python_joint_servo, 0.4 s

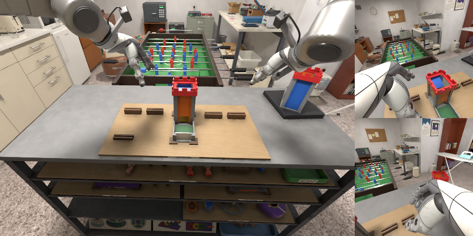R joints 107 84 -88 113 -108 65 -64, 632 -248 249, 38 43 -82, 73 -69 -3, 38, tips 14 24 134, 26 78 135, 7 78 135, -11 43 72. L joints 114 68 -101 96 -77 41 -119, 654 101 255, -1 -44 -90, -100 1 1, 104, tips 9 10 133, 25 -110 136, 7 -113 135, -11 -43 71. Torso joints 654. Camera 141 1 484, 78 0 -63, 0 -100 0
right.servo_j([1.873, 1.459, -1.544, 1.980, -1.882, 1.130, -1.119])
right.gripper.move(0.038)
right.move_thumb(0.014, 0.024, 0.134)
right.move_index(0.026, 0.078, 0.135)
right.move_middle(0.007, 0.078, 0.135)
right.move_ring(-0.011, 0.043, 0.072)
left.servo_j([1.993, 1.180, -1.770, 1.680, -1.338, 0.722, -2.085])
left.gripper.move(0.104)
left.move_thumb(0.009, 0.010, 0.133)
left.move_index(0.025, -0.110, 0.136)
left.move_middle(0.007, -0.113, 0.135)
left.move_ring(-0.011, -0.043, 0.071)
torso.move(0.654)

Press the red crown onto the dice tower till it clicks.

right.servo_j([1.874, 1.458, -1.545, 1.981, -1.882, 1.131, -1.118])
right.move_thumb(0.015, 0.024, 0.134)
right.move_index(0.025, 0.078, 0.135)
right.move_middle(0.007, 0.079, 0.135)
left.servo_j([1.991, 1.184, -1.769, 1.682, -1.334, 0.726, -2.091])
left.move_thumb(0.009, 0.011, 0.133)
left.move_index(0.025, -0.112, 0.135)
